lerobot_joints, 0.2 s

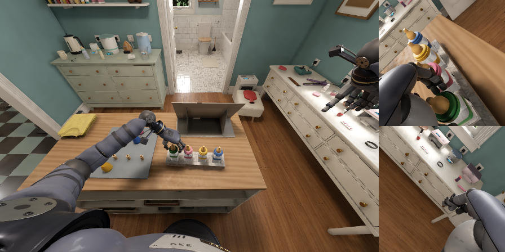R joints 103 56 -92 83 59 -100 85, 605 -453 404, -1 0 -100, 43 -90 0, 96, tips 15 -12 123, 21 106 124, 4 106 125, -13 107 122, -28 104 102. L joints 30 41 -37 98 81 -77 -55, 469 173 120, -1 0 -100, -4 100 0, 54, tips 15 -12 124, 23 -80 125, 6 -81 125, -10 -41 58, -22 -40 52. Torso joints 845. Base. Camera 129 16 705, 66 14 -74, 20 -98 0
{"right_j1.pos": 103.4, "right_j2.pos": 55.7, "right_j3.pos": -91.6, "right_j4.pos": 82.7, "right_j5.pos": 58.6, "right_j6.pos": -99.9, "right_j7.pos": 85.2, "right_grip.pos": 100, "right_thumb_x.pos": 15.0, "right_thumb_y.pos": -12.0, "right_thumb_z.pos": 123.1, "right_index_x.pos": 21.1, "right_index_y.pos": 105.7, "right_index_z.pos": 124.2, "right_middle_x.pos": 4.0, "right_middle_y.pos": 106.2, "right_middle_z.pos": 125.3, "right_ring_x.pos": -12.5, "right_ring_y.pos": 106.7, "right_ring_z.pos": 121.6, "right_little_x.pos": -28.2, "right_little_y.pos": 104.4, "right_little_z.pos": 102.2, "left_j1.pos": 30.5, "left_j2.pos": 41.3, "left_j3.pos": -37.3, "left_j4.pos": 97.6, "left_j5.pos": 80.9, "left_j6.pos": -77.1, "left_j7.pos": -55.5, "left_grip.pos": 56, "left_thumb_x.pos": 15.4, "left_thumb_y.pos": -11.6, "left_thumb_z.pos": 124.4, "left_index_x.pos": 23.4, "left_index_y.pos": -80.4, "left_index_z.pos": 125.4, "left_middle_x.pos": 6.5, "left_middle_y.pos": -81.0, "left_middle_z.pos": 125.5, "left_ring_x.pos": -9.7, "left_ring_y.pos": -41.1, "left_ring_z.pos": 57.8, "left_little_x.pos": -21.6, "left_little_y.pos": -40.1, "left_little_z.pos": 51.9, "t1.pos": 844.9, "forward.pos": 0.0, "left.pos": 0.0, "turn_left.pos": 0.0}

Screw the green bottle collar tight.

{"right_j1.pos": 103.3, "right_j2.pos": 55.7, "right_j3.pos": -91.6, "right_j4.pos": 82.5, "right_j5.pos": 58.6, "right_j6.pos": -99.7, "right_j7.pos": 85.2, "right_grip.pos": 100, "right_thumb_x.pos": 14.9, "right_thumb_y.pos": -11.9, "right_thumb_z.pos": 123.1, "right_index_x.pos": 21.1, "right_index_y.pos": 105.6, "right_index_z.pos": 124.3, "right_middle_x.pos": 3.9, "right_middle_y.pos": 106.2, "right_middle_z.pos": 125.3, "right_ring_x.pos": -12.6, "right_ring_y.pos": 106.7, "right_ring_z.pos": 121.6, "right_little_x.pos": -28.2, "right_little_y.pos": 104.3, "right_little_z.pos": 102.2, "left_j1.pos": 22.2, "left_j2.pos": 43.7, "left_j3.pos": -33.2, "left_j4.pos": 108.0, "left_j5.pos": 65.8, "left_j6.pos": -66.7, "left_j7.pos": -27.6, "left_grip.pos": 58, "left_thumb_x.pos": 15.6, "left_thumb_y.pos": -11.3, "left_thumb_z.pos": 124.3, "left_index_x.pos": 23.3, "left_index_y.pos": -82.1, "left_index_z.pos": 125.3, "left_middle_x.pos": 6.4, "left_middle_y.pos": -82.5, "left_middle_z.pos": 125.4, "left_ring_x.pos": -9.8, "left_ring_y.pos": -40.1, "left_ring_z.pos": 64.8, "left_little_x.pos": -21.7, "left_little_y.pos": -39.2, "left_little_z.pos": 55.9, "t1.pos": 845.4, "forward.pos": 0.0, "left.pos": 0.2, "turn_left.pos": 0.0}
